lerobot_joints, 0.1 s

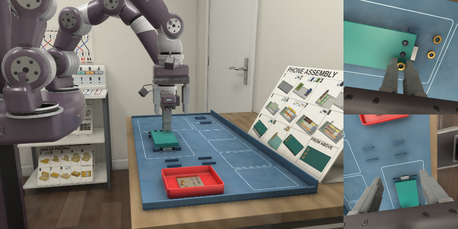R joints -5 8 25 103 0 44 -84, 413 -161 162, 1 0 -100, -100 1 -1, 70. L joints -20 26 31 90 0 33 19, 435 55 50, -1 0 -100, 1 100 0, 15. Torso joints 660. Base. Camera 274 -927 324, 18 96 -22, 98 -18 -1
{"right_j1.pos": -4.7, "right_j2.pos": 8.0, "right_j3.pos": 24.6, "right_j4.pos": 103.0, "right_j5.pos": -0.2, "right_j6.pos": 44.0, "right_j7.pos": -84.4, "right_grip.pos": 75, "left_j1.pos": -19.7, "left_j2.pos": 25.9, "left_j3.pos": 31.4, "left_j4.pos": 89.8, "left_j5.pos": 0.1, "left_j6.pos": 33.2, "left_j7.pos": 18.8, "left_grip.pos": 16, "t1.pos": 660.0, "forward.pos": 0.0, "left.pos": 0.0, "turn_left.pos": 0.0}

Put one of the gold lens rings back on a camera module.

{"right_j1.pos": -4.7, "right_j2.pos": 8.0, "right_j3.pos": 24.6, "right_j4.pos": 103.0, "right_j5.pos": -0.2, "right_j6.pos": 43.9, "right_j7.pos": -84.4, "right_grip.pos": 75, "left_j1.pos": -19.7, "left_j2.pos": 26.0, "left_j3.pos": 31.5, "left_j4.pos": 89.7, "left_j5.pos": 0.1, "left_j6.pos": 33.0, "left_j7.pos": 18.8, "left_grip.pos": 10, "t1.pos": 660.0, "forward.pos": 0.1, "left.pos": 0.0, "turn_left.pos": 0.0}
